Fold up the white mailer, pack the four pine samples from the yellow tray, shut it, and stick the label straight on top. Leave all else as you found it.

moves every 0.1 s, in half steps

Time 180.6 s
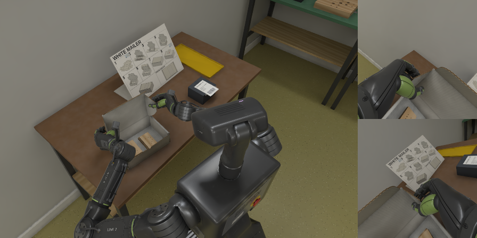C550 R468735476412546509515509598013t515534624i521563625m504562626r488560622l473563610e575741460 L421735436503546589600491502028t515475625i521432625m504431626r487431622l473429609e424739326

R558492528497452490500t500488501i500511500m500511500r500510500l500512500e618438521 L466490449491548501500
R552498537497450497500t500488500m500510500r500511500l500510500e612438510 L457496454497550497500i500495500
R543498544497452503500t500491500r500509500l500508500 L451500465501548496500i500499500
R524498543496456505500i500502500 L455500483504546495500i500501500
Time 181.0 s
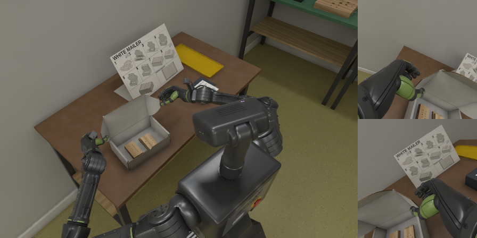C550 R479735482416549477480510597037t515522624i521573625m504573626r488572622l473575610e598728463 L414734426534549580594490467039t514479625i521425625m504426626r487426622l473424609e419726305

R507500539496458505500 L460500498504542495500
R490502537497458503500 L465500514503540497500e493496523
R480502537497460503500 L467502524503540497500e496518550
R472502534496458505500 L473504532504542495500
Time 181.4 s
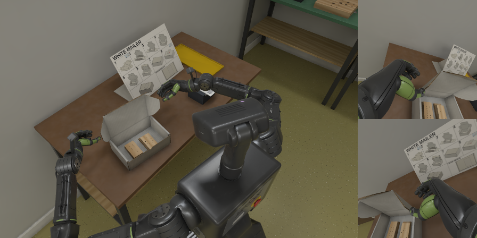C550 R478735490426546451451512586039t515520624i521574625m504574626r488574622l473577610e597722466 L407735428559546567579488440039t514480625i521426625m504426626r487426622l473424609e418724308

R468504533496454505500 L473502537503546497500
R473500522498460506500 L482500532505540498500
R486496508500478504500 L494498515504522500500
hold
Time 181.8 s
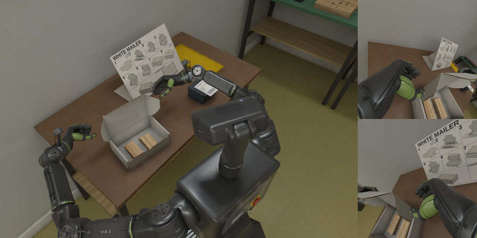C550 R472736495440542432430512570039t515520624i521574625m504574626r488574622l473577610e581726467 L403736435575543550560488421039t514480625i521426625m504426626r487426622l473424609e418727324

hold
R504498495
hold
hold
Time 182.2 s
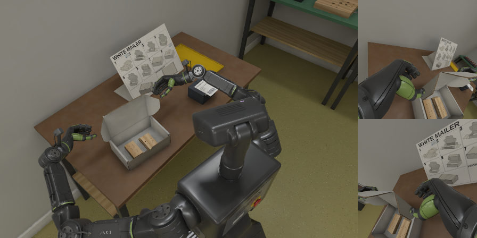C550 R473735494440542432430511570039t515520624i521574625m504574626r488574622l473577610e582726467 L403735434575543550560488421039t514480625i521426625m504426626r487426622l473424609e418727324

R500502500 L499500502
R500502500 L500500500
hold
hold
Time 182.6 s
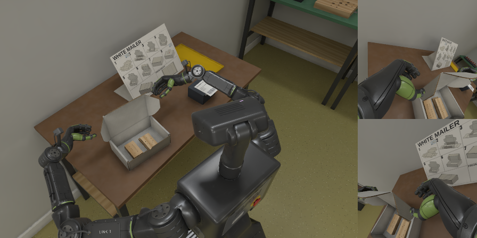C550 R472736494440542432430511570039t515520624i521574625m504574626r488574622l473577610e581726467 L403736434575543550560488421039t514480625i521426625m504426626r487426622l473424609e418727324

R482496474501482503500 L524498515504520501500
R465496452503466508500 L546498532508538501500
R453496448502470507500 L555500540506534500500
R457496454501482503500 L555500536502520501500
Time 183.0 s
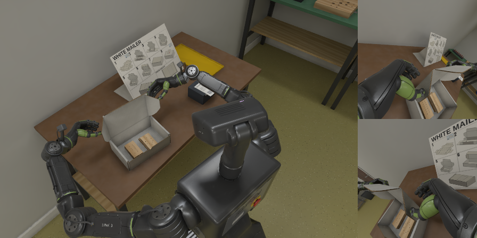C550 R466736487451541424418508557039t515520624i521574625m504574626r488574622l473577610e572728467 L411736439583542537544492410039t514480625i521426625m504426626r487426622l473424609e419728335

R463496452500490500500 L554498531502510501500t501501500
R468496456 L548496527
R480496473 L529498515
R492498486504502501500t502501500 L514498503501500503500t502499499
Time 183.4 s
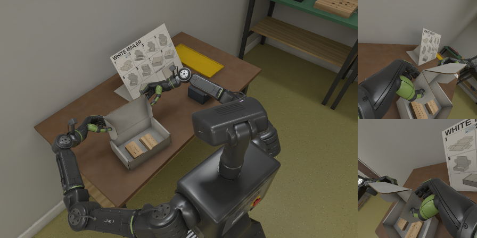C550 R460736479454541421416508553040t513519624i521574625m504574626r488574622l473577610e567729466 L420736445585542533540492408040t514481625i521426625m504426626r487426622l473424609e421729339

R508500486516502508500 L515498489510500514500
R522502476531500514500e545508500 L523500474519498529500e495512451
R530504464542500518500t502501500 L530502466524498539500t502499500
R531506458548502520500 L534504461526498544500
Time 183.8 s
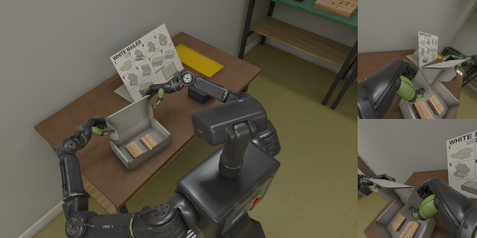C550 R463737475450552431416490553039t515520624i521574625m504574626r488574622l473577610e576730466 L423737441576553539540510409039t515480624i521426625m504426626r487426622l473424609e420732330

R528510459550504521500 L535510464530496545500
R526516465546504520500 L531514469528496540500t501500501
R515512478527502512500 L520510482516498525500
R505506491t499501501 L508504495t500499501
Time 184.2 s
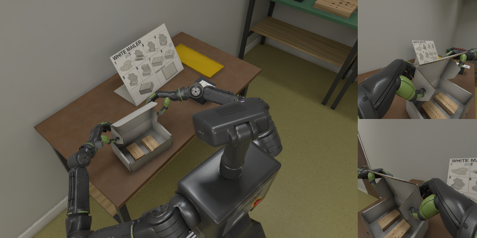C550 R468739469441564451421463548040t516520624i521575626m504574626r488574622l473577610e588733463 L428739435558563551535537414040t516481624i521425625m504426626r487426622l473424609e422735317

Ri500498500
Lt499499500i501502500
Rt499501500
R501498496 L503500497
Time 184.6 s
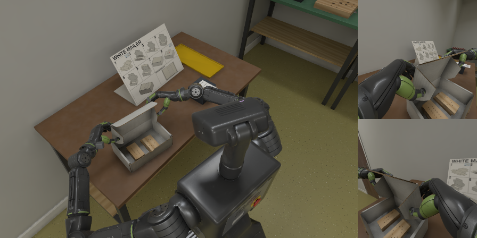C550 R468740469441564451420463548040t515520625i521575626m504574626r488574622l473577610e588733463 L428739435558564551535537414040t516481625i521425626m504426626r487426622l473424609e422736317

R515500484500500504500i500497499 L517502483504500500500i500502500
R529504468503498508500 L532504467508500501500t499499499
R533508463515500512500t500501499 L536506462515498512500i499503499
R527514468528504517500 L529512468520496527500
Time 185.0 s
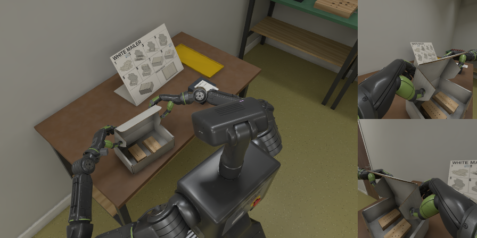C550 R471741465439562452422459546040t515519625i521574625m504574626r488574622l473577610e594734461 L432740431557562554535541416040t515480624i522425626m504426626r487426622l473424609e423737310

R521520472536506518500i500497500 L523518474522494532500
R520524475536506518500 L517524477523492534500
R519528479536508518500i500496500 L515526476523492534500t500498500i500504500
R520528480535508520500 L513526477524492533500
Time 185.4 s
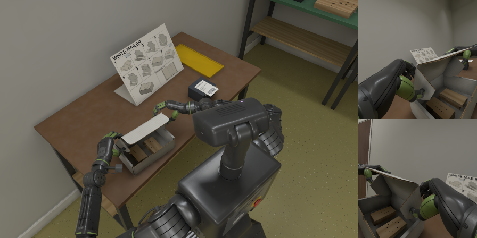C550 R476746460427563474432436535040t515520624i521575625m504574626r488574622l473577610e602737457 L436745425537563568525564427040t515481624i521426625m504426626r487426622l473424609e427740301

R522528482537508520500 L513528477526492533500
R520528486535510520500 L510528478525492531500
R514520490523508513500i500495499 L506520485518492522500t500498501
Rt501502500
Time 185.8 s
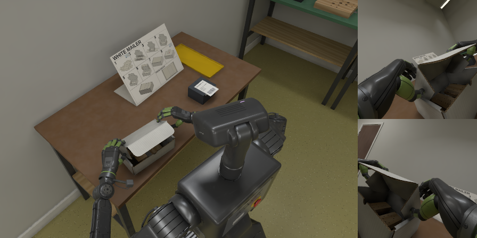C550 R480751458419557492442421523040t514519624i521575626m504574626r488574622l473577610e607744449 L438750422520557580514579440039t514480624i521427625m504426626r487426622l473424609e438751295

R502500501504500501500 Lt501498501
Rt502502500
Ri499496500 Lt501499500
R503498499t502498500i499500500m500504500r500504500l500504500 Lt501500500i500499500m500499500r501499500l500498500
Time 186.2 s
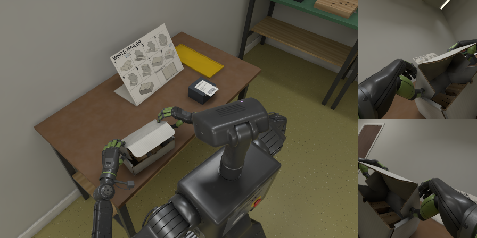C550 R480751458418557493443421521039t515520624i522573625m504574626r488574622l473577610e608743450 L437751422519557580513579441038t514480625i521428625m504426626r487426622l473424609e439752295

R522490515t502496500i499502500m500505500r500505500 L501498498494504504500t501501499
R546478537m500503500r500503500l500503500 L499496497488508508500t502501499
R545470538495504496500t501491500i500509500m500507500r500507500l500506500 L499494497488508508500t502503499i500498500m500498500r500498500l500499500
R523472519489504489500t499493500 L499496497492506505500t500503500
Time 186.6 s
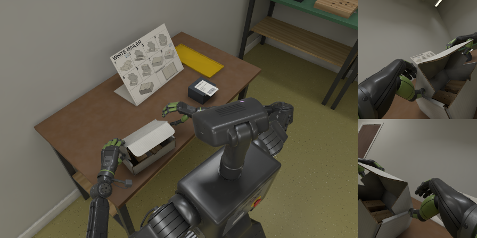C550 R486748464419558494443421522045t516516624i521575625m504578626r488578622l473580610e614729455 L437750421519562576508576436040t515480624i521425626m504425626r488425622l473422609e434746295

R503474499486502486500t499495500 L500496496494504504500
R503472499488504487500e494562466 L499498497494504504500
R506474502487506484500t499497500i500504500m500503500r500503500l500503500e490556470 L499496497494504504500t500502500i500499499m500498499r500498500l499498500e484480503
R501462503479510477500t499496500i500505500m500504500r500504500l500505499e472540489 L499496497491506507500t500501500
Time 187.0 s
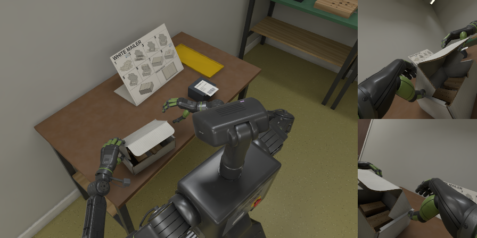C550 R488743465425566489435431532059t516510624i521583625m504584626r488584622l473586610e613739449 L437750421520567572503573432045t515483624i521422625m504423626r488423622l473421609e431743296

R496446500470514467500i500504500l500503499e451522516 L497496497488508510500t500502500i500498500m500498500r500498500l500497500
R493440497467516464500t500493500i500507500m500507500r500507500l500505498 L497496497486510510500l500498500
R486446491467516462500t500496500i500504500m500504500r500504500l500504499 L497496497484510509500t500503500i500499500m500498500r500498500l500497500
R476452474472518468500t500492500i500508500m500508500r500508500l499507497 L497494497483510511500
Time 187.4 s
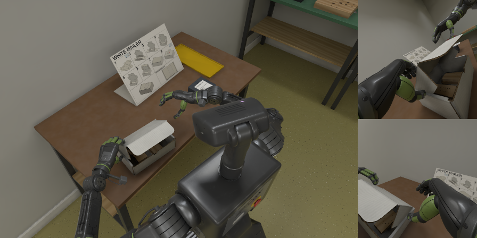C550 R486732464442579479426459553072t515503624i521591625m504591626r488591622l473590609e600740456 L436750421520575563493565425050t515485624i521419625m504421626r488421622l473418609e427738298

R464458454481520476500t500496500i500504500m500504500r500504499l499506498 L497494497485510511500t500503500i500499500m500497500r500497500l500498500
R449476436492520486500t500492500i500507500m500507500r500507499l499507497 L497496497486510510500
R435492422502522494500t500495500i500504500l500504498 L497496497485510511500t500503500i500499500m500497500r500497500l500498500
R430498414505522498500t500494500i500506500m500506500r500506500l500505498 L499494497485510511500l500498500
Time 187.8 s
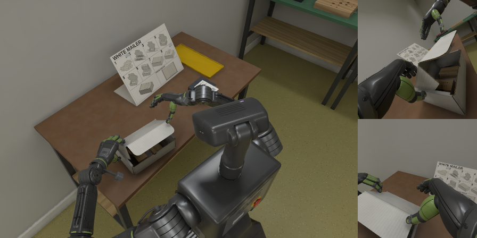C550 R476727452448583481431473567087t515496624i521598626m504598626r488598621l472598606e577740461 L435750420517583553482555419056t515488624i521416625m504418625r488418622l472416609e424735301

R428498413505522498500t500496500m500505500r500505500l500504498 L499496497485510511500t500503500i499500500m500497500r500497500l500497500
R430500414505520498500t500496499i500504499m500505499r500505500l500504498 L501496498486510510500
R432502414507520498500t500496499i500504499m500505500r500505500l500504498 L501496498486510510500m500499500
R434508420507520498500t500496499m500504500r500504500e388484462 L501498498489506507500
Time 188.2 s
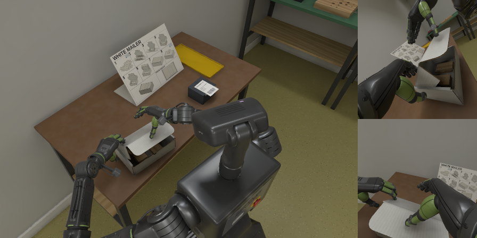C550 R460727434447585493442471576096t515491624i521603625m504604625r488604621l472602603e548742454 L434749419515589542473545415061t515491624i520413625m504416625r488415622l472413609e422732306

R438518427504518500500e407472469 Li501504501
R460536459503512499500e456492479
R485550490e502516490 L501500496i501506501
R499538504 L487496482
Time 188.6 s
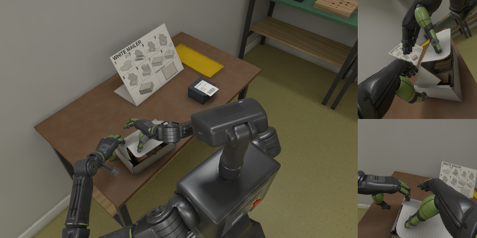C550 R450734424448585500449469580096t515487623i521606624m504606626r488607621l472604602e537740449 L434749419514590540471543414061t515491624i521413626m504416625r488415622l472413609e421731306

L468494466500502500500t500502500i500504500m500498500r500498500l500498500
L466506466500516500500
R503500499 L479520475503532499500t500504500i500497500m500496500r500496500
L495530490505542498500i500495500l500499500
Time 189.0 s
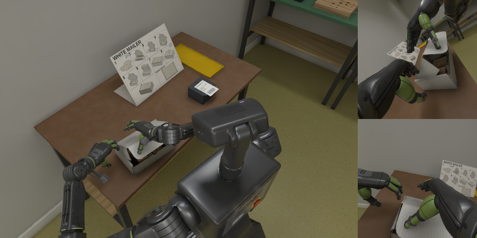C550 R450737424448585499449469580096t515487623i521606624m504606626r488607621l472604602e538741449 L428751412519590539462543418062t515493624i521417626m504414625r488413622l472411609e422732303

Rt499501500 L504536495505544498500t500504500i500493500m500496500r500496500l500497499
L506536496505544498500
L504534495503542499500
Rt498502501 L503520497503528499500
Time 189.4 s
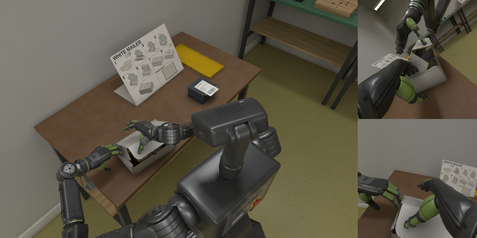C550 R450737424448585499449470580096t516487623i521606624m504606626r488607621l472604602e538741449 L428759411533588534439547436071t515496624i521410626m504410625r488409622l472408608e423737314

L503504499
L503498499
R503498499
hold
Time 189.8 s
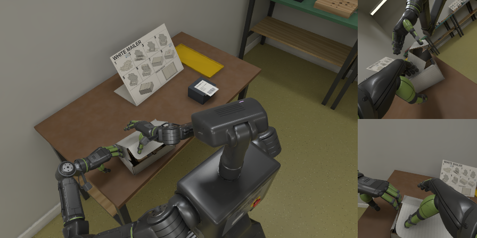C550 R450737424448585499449470580096t515488623i521606624m504606626r488607621l472604602e538741449 L428760411535588533436548440071t515496624i521410626m504410625r488409622l472408608e423738315

Rt498501500
R504498501
R506496502 L504498500
hold
hold
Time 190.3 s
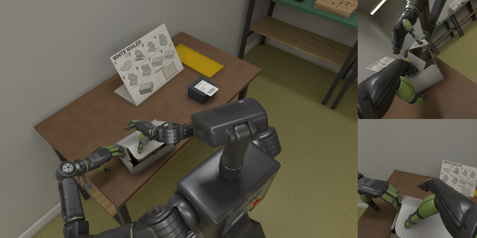C550 R450736425448585499449470580096t515488623i521606624m504606626r488607621l472604602e538741449 L429760411535588533436548440071t515496624i521410626m504410625r488409622l472408608e423738315

hold
L511514506499502502500
L517530511
L514536508
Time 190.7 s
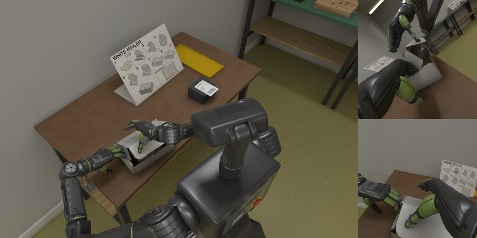C550 R450736425448585499449470580096t514489623i521606624m504606626r488607621l472604602e538741449 L430764412534588532435547440071t515496624i521410626m504410625r488409622l472408608e424739316

L508530501
R500506500 L507526498
R499518504500502500500t501499500 L506524500i500502500
R496522509 Lm500506502
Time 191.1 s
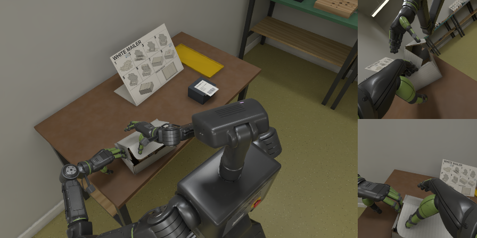C550 R450739425448585500449470581096t513488623i521606624m504606626r488607621l472604602e539742449 L430765412536587535436550441076t515497624i521407625m504404624r488409622l472408608e425741316

R493520512t502500500 Li500504500m500507502
R491520514t502501500 L506520500492502503500i500505500m500509502
R489518513 Li500506500m500510502
R488514515 Lm500511502
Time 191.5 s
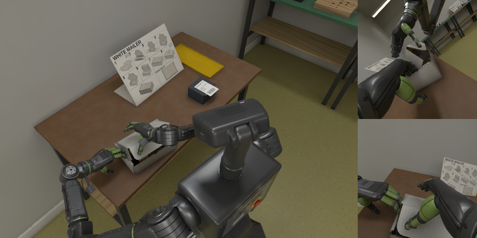C550 R448742427448586499449470581096t514486622i521606624m504606626r488607621l472604602e541744449 L430765412536586535437551442075t515497624i521408625m504405625r488409622l472408608e425741317

R488512515t502504501 Lm500512502
R488512515 Li501506501m501512502
R491514512 Lm501513502
R497518507t503504502 Lm501513501
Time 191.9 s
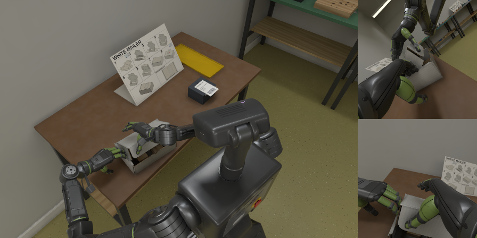C550 R447745429448586499449470581096t515487622i521606624m504606626r488607621l472604602e541744449 L430765412536586536437551442074t515497624i521409625m504406625r488409622l472408608e425741317

R501520503 Lm501514501
R505522498e511508500 L507522498i500505500m500515501
R509524493t500506502 Lm500515500
R510522491t499506502 Lm500516500
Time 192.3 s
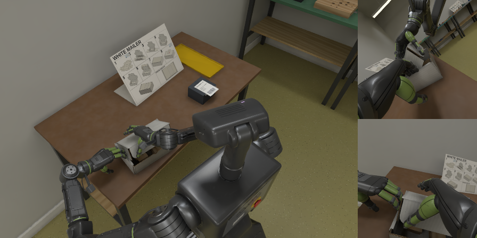C550 R447749428448585499449470581096t518487623i521606624m504606626r488607621l472604602e543746449 L430765412537586536437551442073t515497624i521410625m504407626r488409622l472408608e425741317

R509520493t498505501
R508518495t497505501 Lm501516500
R508514495
R505508498t496503501 Lm501517500
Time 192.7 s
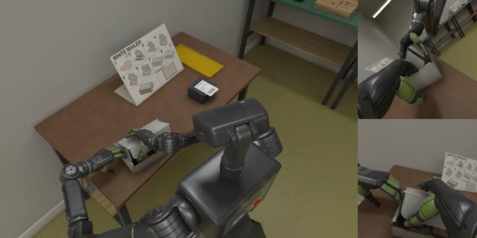C550 R449753426448585499450470581096t517489623i521606624m504606626r488607621l472604602e545748448 L430765412537586535437551442073t515497624i521411625m504407625r488409622l472408608e425741317

Li500503501
Rt496502500 Lm501518499
hold
Rt498503501i500496501m500498500r500495500l500497502 Lm501519499
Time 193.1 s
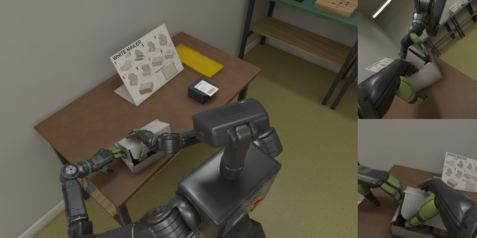C550 R449753426448585500449470581096t515489623i521606624m504606626r488607621l472604602e545749447 L430765412537586535437551442073t515497624i521411626m504407626r488409622l472408608e425741317

R502502501498500499500t499504501i500497501m500497500r500497500l500498501
R502504501496500499500t499506502i500495501m500496500r500495500l500497502 Li500502500m501520498
R500504500494500498500t500505501m500496499r500499500l500498501
R501504498494500498500t500510502i500496501m500499500r500498501l500497502
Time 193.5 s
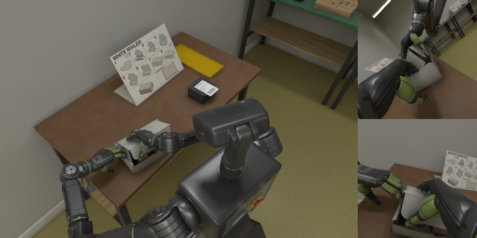C550 R449754426450586497449473582096t515490624i521600626m504602625r488604621l472600604e545749447 L431765412537586535437551442072t515497624i521411626m504408625r488409622l472408608e425741317

R503506499495500496500t500521504i500492502m500498501r500496501 Lm501520498
R503508497495500496500t500525504i500490502m500496501r500494502l499500500 Li500501500m501520498
R501508496493500497500t500514503i500495501m500496501r499494502l499498501
R502508494493500497500t501502500i500502499m500497500 Li499500500
